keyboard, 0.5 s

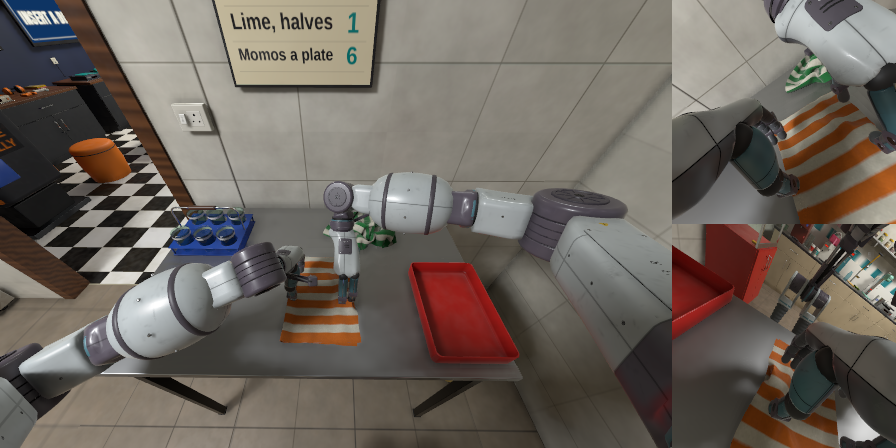R 34 572 363, 0 100 1, -4 1 -100, 70, tips 21 13 153, 30 104 154, 6 103 154. L -118 571 368, 1 100 1, -3 1 -100, 70, tips 21 -13 153, 30 -104 155, 6 -103 154. Base. Head 0 43. Camera 1502, 0 68 73, 100 0 0

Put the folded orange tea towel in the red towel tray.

R> a3 f45 s2 L> a1 f46 s2
